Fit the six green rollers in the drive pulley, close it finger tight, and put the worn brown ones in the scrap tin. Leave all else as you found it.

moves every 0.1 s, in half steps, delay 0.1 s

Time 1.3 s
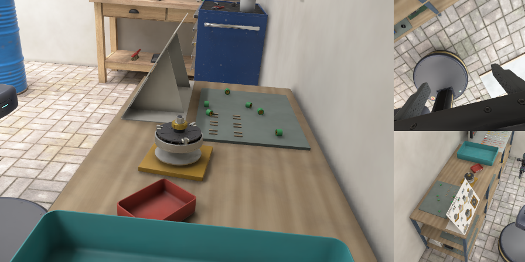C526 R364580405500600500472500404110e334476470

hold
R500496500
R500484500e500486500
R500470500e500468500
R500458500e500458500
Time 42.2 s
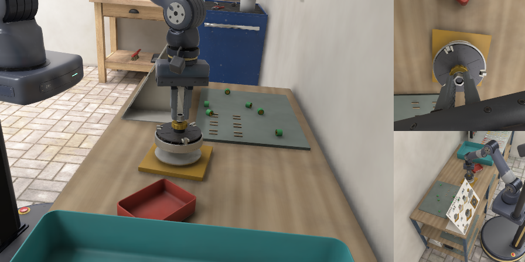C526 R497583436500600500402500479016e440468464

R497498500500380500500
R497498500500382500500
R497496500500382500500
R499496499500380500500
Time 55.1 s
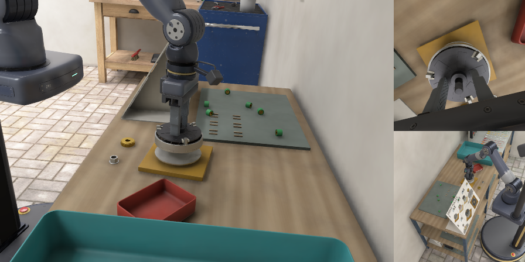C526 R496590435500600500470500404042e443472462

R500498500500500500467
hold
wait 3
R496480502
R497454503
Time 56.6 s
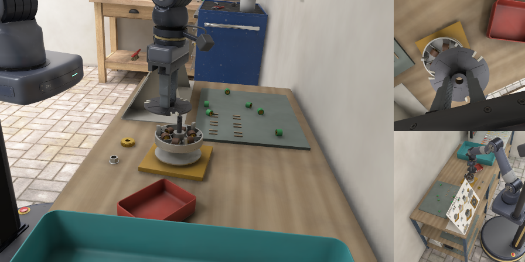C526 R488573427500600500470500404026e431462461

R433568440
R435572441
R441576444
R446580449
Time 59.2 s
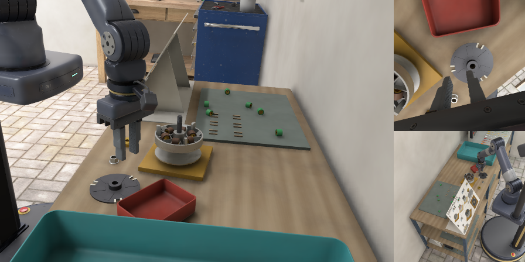C526 R473592410500600500437500422023e431470447

R552462547501578499500
R555464547500580500500
R555468547500580500500
R554470545500576500500
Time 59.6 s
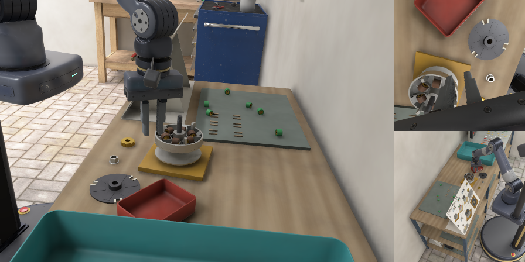C526 R485584420500600500404500471019e434467455

R541476536501560499500
R526484525500542497500
R510492512500522500500
hold
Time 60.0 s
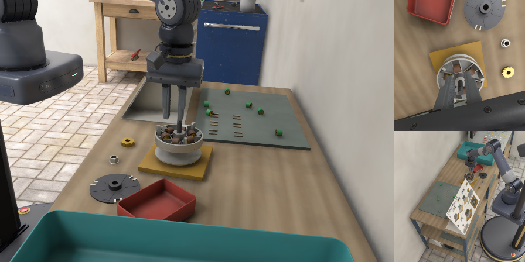C526 R493579427500600500401500513019e437467460

hold
hold
R499516501
R499534501
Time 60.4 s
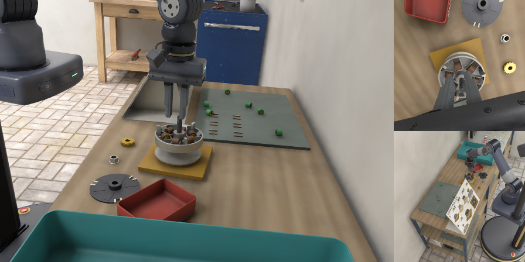C526 R494579428500600500402500519019e437467461

R499548501
R499550501
R500538500
R500522497
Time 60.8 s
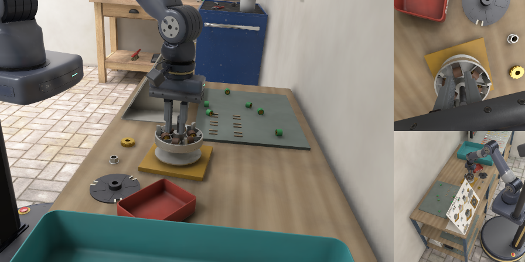C526 R494589428500600500402500519019e441472459

R500512497
R500510497
R499510499
R497510497
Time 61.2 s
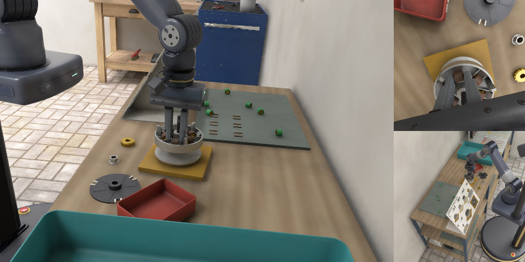C526 R495592428500600500402500519019e443474457

R497506500
R497502500
hold
R497498500500500500481
hold
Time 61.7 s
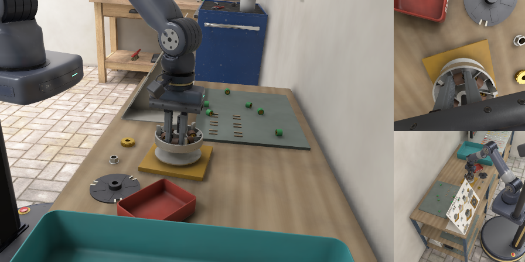C526 R495594427500600500402500519019e443475457

hold
hold
hold
hold
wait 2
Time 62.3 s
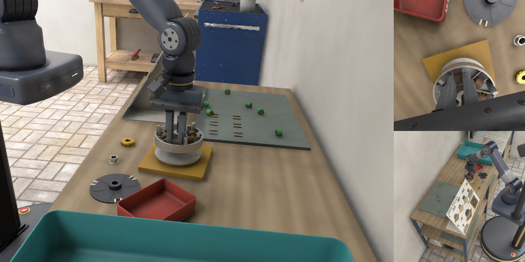C526 R495594427500600500402500519014e443475457

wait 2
R497478500
R496456499
R497432497
R497422489500502497500
R495438459500512500500
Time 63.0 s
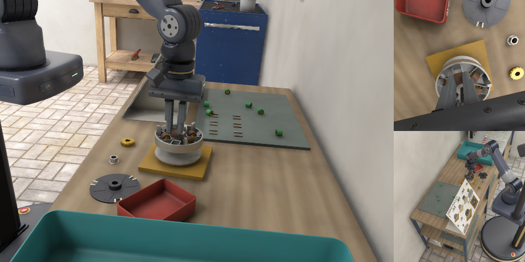C526 R494585427500600500402500519014e440470459

R490468427500522500500
R488494403500528500500
R484508391500530500500
R484520389500530500500
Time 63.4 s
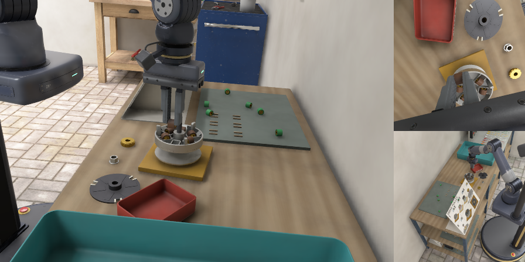C526 R493577413500600500405500532014e436470453

R484530391499530499500
R485538397499530499500
R486544401499530499500
R486558415499524501500
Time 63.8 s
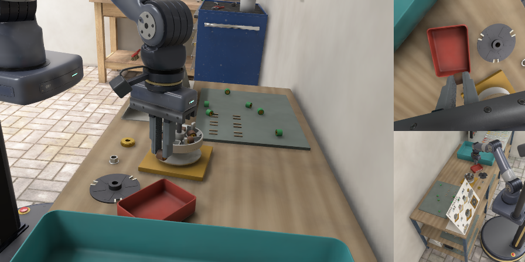C526 R490583390500600500415500553014e436482440

R487568435499518501500
R492574465499510499500
R495572490
R499554504
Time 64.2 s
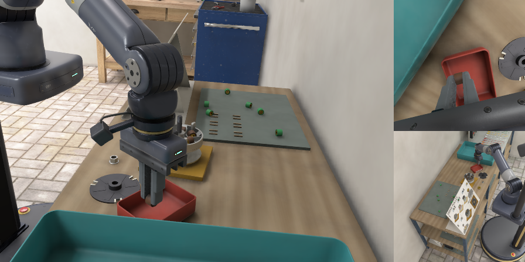C526 R488598375500600500423500564014e438498430

R500532503
R500514503
hold
hold
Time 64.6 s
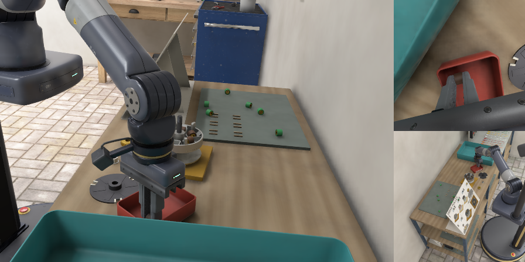C526 R488606376500600500423500564014e439503429

hold
hold
hold
R500498503
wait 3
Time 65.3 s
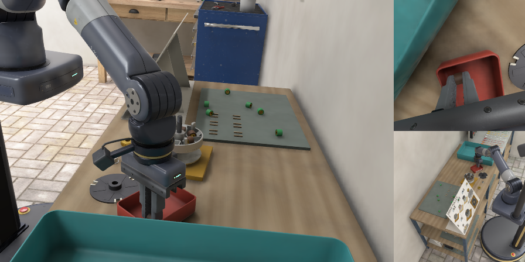C526 R488606376500600500423500564014e439503429

R499482501
R499464501
R497440500
R494428503
R501430520
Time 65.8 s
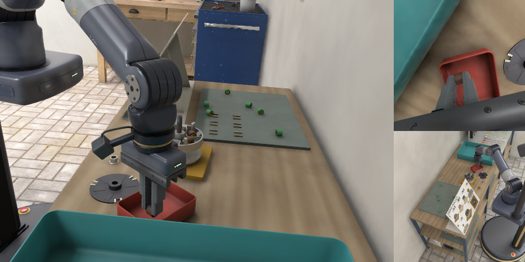C526 R488599376500600500423501564014e438498430

R508444541
R511466544
R508480535
R503492520
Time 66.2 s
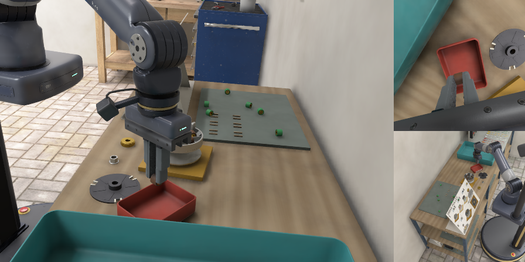C526 R489588382500600499423501564014e437488435

hold
hold
hold
R494506486
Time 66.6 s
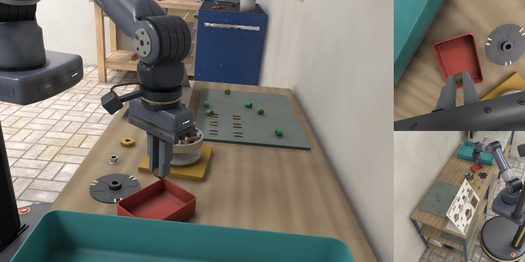C526 R490587385500600500423500564014e437487436

R489518471500502500500
R488538458
R487554455500502500500
R489564471
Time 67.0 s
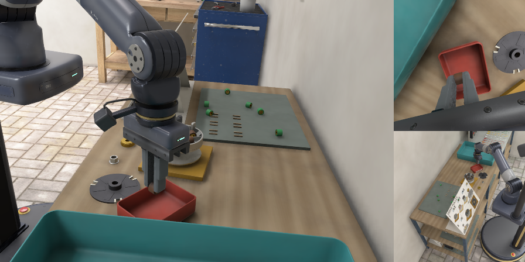C526 R488593378500600500424500565014e437492433

R495566490
R499550501
R500532503
R500512503
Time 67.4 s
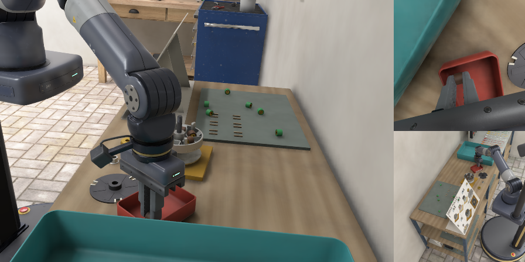C526 R488605375500600500424500565014e439503428

hold
hold
R499498501499500499515
R499498501500500500506
hold
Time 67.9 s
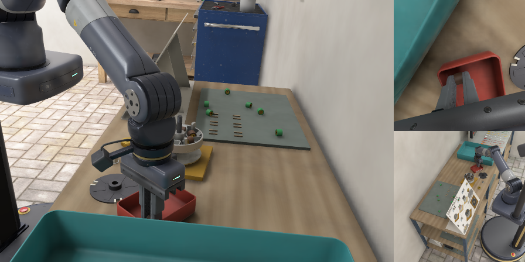C526 R488607375500600500424500565014e439504428

hold
R499496501
R497480500
R497460503
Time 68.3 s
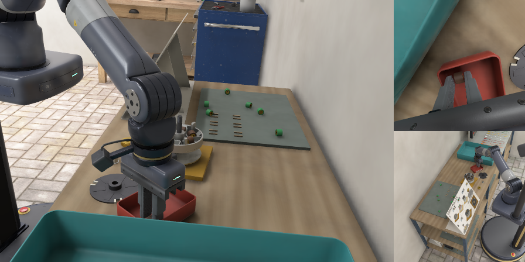C526 R488607375500600500424500565020e439504428

R502434516
R507420534500502500510
R514422558
R518436580500502500500
